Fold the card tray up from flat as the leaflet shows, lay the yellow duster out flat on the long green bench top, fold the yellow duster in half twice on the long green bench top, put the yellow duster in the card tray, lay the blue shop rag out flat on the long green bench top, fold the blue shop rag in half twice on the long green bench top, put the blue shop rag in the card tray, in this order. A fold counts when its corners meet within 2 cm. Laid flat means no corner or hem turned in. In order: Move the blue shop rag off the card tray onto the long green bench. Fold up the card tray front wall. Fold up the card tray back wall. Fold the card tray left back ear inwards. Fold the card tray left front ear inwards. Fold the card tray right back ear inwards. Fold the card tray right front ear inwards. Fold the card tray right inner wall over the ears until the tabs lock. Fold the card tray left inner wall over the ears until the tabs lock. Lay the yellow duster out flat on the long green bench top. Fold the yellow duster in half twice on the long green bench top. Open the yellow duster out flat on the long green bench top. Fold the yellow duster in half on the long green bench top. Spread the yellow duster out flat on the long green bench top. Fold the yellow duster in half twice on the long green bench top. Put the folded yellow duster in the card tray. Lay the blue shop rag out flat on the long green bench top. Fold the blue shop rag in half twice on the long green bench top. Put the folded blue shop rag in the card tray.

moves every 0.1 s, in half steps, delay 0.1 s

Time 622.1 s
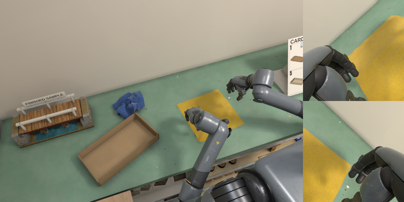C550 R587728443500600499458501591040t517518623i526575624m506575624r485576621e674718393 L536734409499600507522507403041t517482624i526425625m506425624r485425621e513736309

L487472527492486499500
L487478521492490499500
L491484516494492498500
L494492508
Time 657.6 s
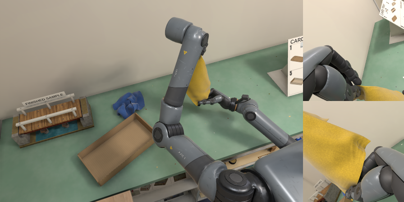C550 R541716426405499470470499595000t515538625i524548624m506548625r487547621e655742355 L536657439509599511439514422000t516460622i524445625m506446624r487452621e502683363

R508488508502498496500 L502500496500496500500
R512494507503498497500 L502500494498494499500
R517498507504498495500 L503500493497494501500
R522500509503496493500 L504500491499492502500e487498490
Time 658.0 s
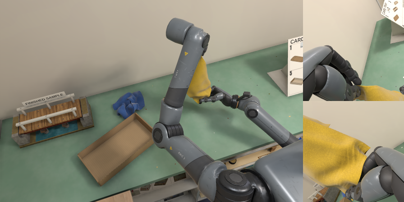C550 R543714427405502469469498595000t515538625i524548624m506548625r487547621e656741357 L537657439509599510442513420000t516460622i524445625m506446624r487452621e502683363

R525498513503496493500 L505500489500488500500e480496485
R527496513506496492500 L505500487498486499500
R530496517506494490500 L506502485498486499500
R534494518506494490500 L504502484498484499500e487502490
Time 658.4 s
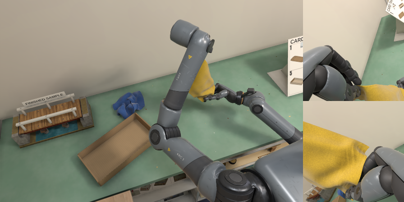C550 R549713430406509466466497594000t515538624i524548624m506548625r487547621e661739361 L538657436507599510449512415000t516460622i524445625m506446624r487452621e499683361

R537492520507494488500 L504504484497482501500e478494484
R539490521508492486500 L506504481497482501500e475488481
R539488521510492487500 L507506479498480499500
R541488521508492486500 L508510480496480498500
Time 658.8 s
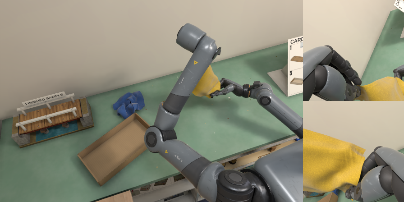C550 R557712434410520462461495592000t515538624i524548624m506548625r487547621e670735369 L539658432505599510461511409000t516460622i524445625m506446624r487452621e495682358

R540484523509492484500 L508510480496478500500e484494487
R540480523511492485500 L508510480497478501500e474484480
R540480523511492485500e533464535 L507512477497476501500
R539480521510490482500 L508514475496476500500e483488484
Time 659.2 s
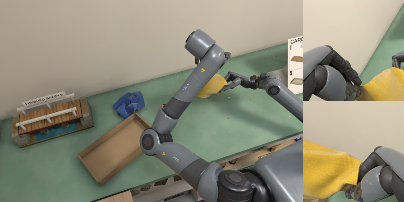C550 R566709439415532459455493589000t515539624i524548624m506548625r487547621e677729376 L541661428504600508476509403000t516460622i524445625m506446624r487452621e491681355

R538480522510490482500 L510516476496476498500e477480477
R536478522510490482500 L507520477498476499500e477476477
R535476521511492483500 L507522477497476501500e479474478
R532476517511492483500 L507524477496474500500e482472482
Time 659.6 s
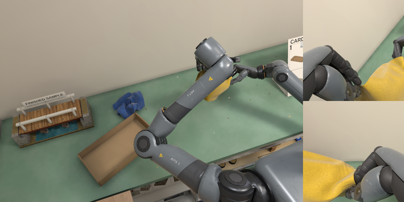C550 R574705444423546456448493585000t515539624i524548624m506548625r487547621e683720383 L542665422503600507495507400000t516460622i524445625m506446624r487452621e487677350

R531472515511490483500 L508522475496474500500e484470482
R527474513510490482500 L510524476496476500500e485470483
R523472512510492482500 L509526478498478499500e487470484
R518474508509492484500 L507528477498478499500e487470484
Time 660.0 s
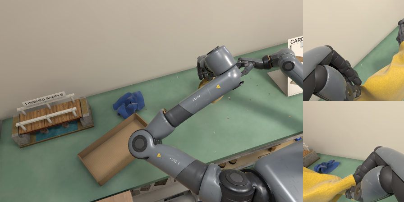C550 R581700447432559455441494581000t515539624i524548624m506548625r487547621e685713389 L544670417501600505514504401000t516460622i524445625m506446624r487452621e483671346

R515474506509492484500 L507528479496478500500e490468487
R515474506509492484500 L507526479496478500500e495468491
R512478503508492486500 L508526480497478501500e496472494
R509478499510492487500 L508526482498480499500
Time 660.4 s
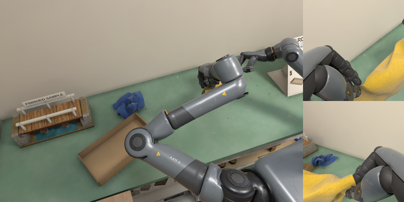C550 R585694448442569456436496577000t515539624i524548624m506548625r487547621e686706395 L546676413501600503530502405000t517460622i524445625m506446624r487452621e481665343

R505480498507494488500 L504526484498482499500e501486498
R503480497507494488500 L504524486497484501500e500474496
R502484496506494490500 L504520486497486501500e502472496
R502484496506494492500 L505520487498488499500
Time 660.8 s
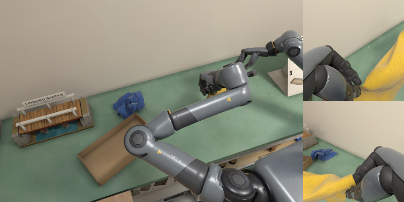C550 R586691448451576458432497573000t515539624i524548624m506548625r487547621e686701399 L547682409500600501543501410000t517460622i524445625m506446624r487452621e481660343

R500486496505496493500 L505518489498488499500e502486501
R500490496505496493500 L502518490497490501500
R500492496502498494500 L501514492497492501500e502490501
R500494496502498494500 L503512493498494499500
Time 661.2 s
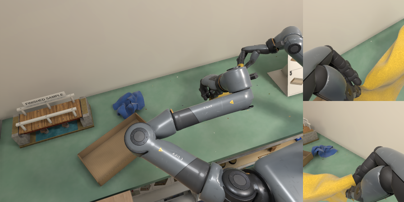C550 R587688447457580459430498571000t515539624i524548624m506548625r487547621e685697401 L548686407500600500550500413000t517460622i524445625m506446624r487452621e481657343

R499496497 L502504494500496500500
R499496497 L502504496500498500500
L501502498
hold
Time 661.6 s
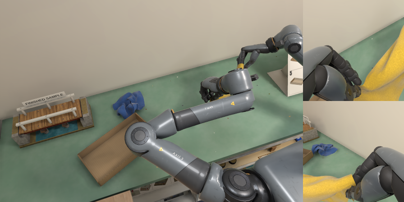C550 R586687447458581459429499571000t515539624i524548624m506548625r487547621e685696402 L548687406500600500552500415000t517460622i524445625m506446624r487452621e482657343

hold
hold
hold
R500500500
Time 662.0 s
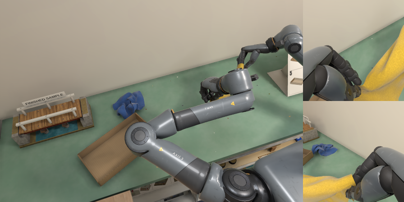C550 R586687447458581459429499571000t515539624i524548624m506548625r487547621e685696402 L548687406500600500552499415000t517460622i524445625m506446624r487452621e482657343

hold
hold
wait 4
R499510502 L500510500
R500520504499502502500 L497522501
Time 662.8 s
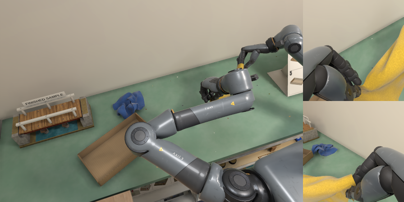C550 R586688447458581459429499571000t515539624i524548624m506548625r487547621e685696402 L548687406500600500552500415000t517460622i524445625m506446624r487452621e482657343

R502532505497502503500 L494534504500502500500
R502540505497502503500 L493540506
R501542507497504503500 L494546504500502500500
R501542509 L494546504
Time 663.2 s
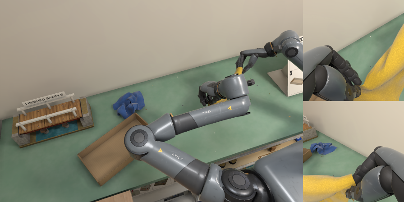C550 R587695448456580458430499572000t515539624i524548624m506548625r487547621e686700400 L547695407500600500551500414000t517460622i524445625m506446624r487452621e481660342

R499542508499502502500 L493546506500502500500
R496542509499502502500 L492546508
R495542511 L492544510498502499500
R495540513 L493542512
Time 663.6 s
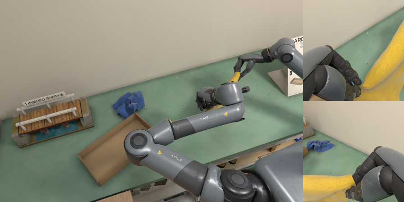C550 R586704450454579458432499573000t515539624i524548624m506548625r487547621e686704397 L546705408500600499550499414000t517460622i524445625m506446624r487452621e480665341

R492540514 L491542516499500497500
R490540513 L489542515499500497500e498514495
R492540514 L489542515498500499500
R491538516 L489540517498500499500
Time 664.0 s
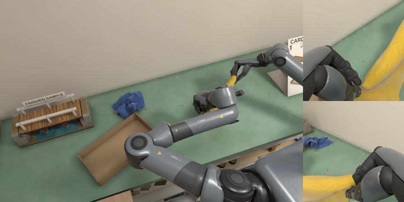C550 R584713453454579458431499573000t515539624i524548624m506548625r487547621e684706396 L544714412501600498550497413000t517460622i524445625m506446624r487452621e479669340

R490538518 L487540521
R487534521 L486536524499500497500
R487532525 L485534526
R487530527 L484532528498500499500
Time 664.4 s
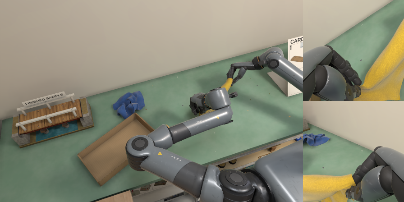C550 R582721457454579458432499573000t515539624i524548624m506548625r487547621e681708397 L541722416503600496550495413000t517460622i524445625m506446624r487452621e480673340

R487528527 L485534526498500499500
R486530524 L486534529498500499500
R485528526 L486532529498500499500
R486528529 L483530530499500497500e505506509
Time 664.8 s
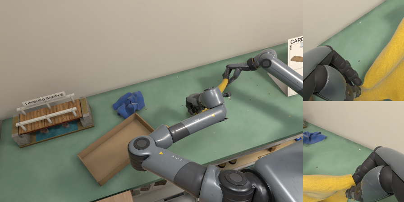C550 R579727463454578458431499573000t515539624i524548624m506548625r487547621e676709399 L538729423503600494550493413000t517460622i524445625m506446624r487452621e481676342

R486526529 L483528530499500497500
R486526529 L483526532498500499500
R483524530 L483526532498500499500
R485526531 L483528532499500497500
